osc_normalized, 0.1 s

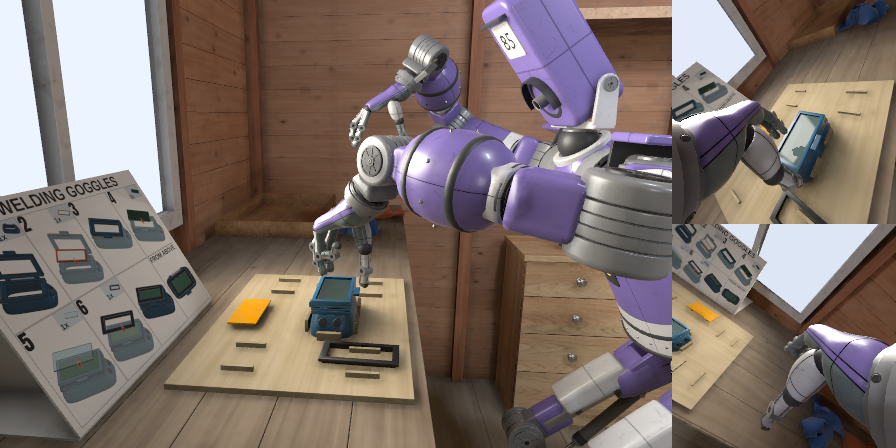R 479 -200 304, 0 0 -100, 100 0 0, 96, tips 15 -12 123, 21 106 124, 4 106 125, -13 107 122. L 541 176 115, -2 -5 -100, -76 65 -2, 68, tips 15 -6 125, 24 -89 125, 6 -89 125, -10 -40 65. Camera 502 907 365, 7 -97 -23, -100 -7 0

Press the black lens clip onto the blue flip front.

[0.000, 0.000, 0.000, 0.000, 0.000, 0.000, -1.00, 0.000, 0.000, 0.000, 0.000, 0.000, 0.000, 0.000, 0.000, 0.000, 0.000, 0.000, 0.000, -0.011, 0.037, 0.001, 0.000, -0.007, -0.114, -0.51, 0.000, 0.000, 0.000, 0.000, 0.000, 0.000, 0.000, 0.000, 0.000, 0.000, 0.000, 0.000]
